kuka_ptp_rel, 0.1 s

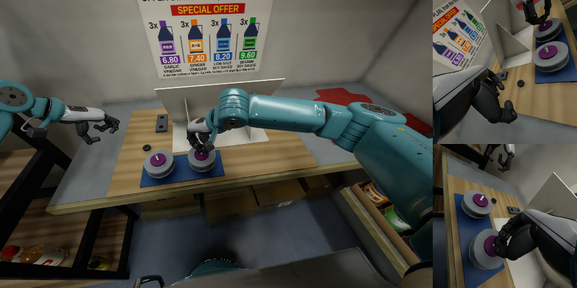R joints 78 29 -80 110 52 -67 43, 473 -16 123, 0 1 -100, 77 64 0, 24, tips 15 25 124, 24 65 125, 6 65 125. L joints 57 47 -35 86 79 -77 -28, 551 292 143, 0 0 -100, -64 77 0, 18, tips 17 -23 107, 17 -70 108, 6 -43 74. Torso joints 352. Base. Camera 130 -13 525, 65 -11 -75, -16 -99 0

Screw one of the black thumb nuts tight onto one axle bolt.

R: GRIP(9.5)
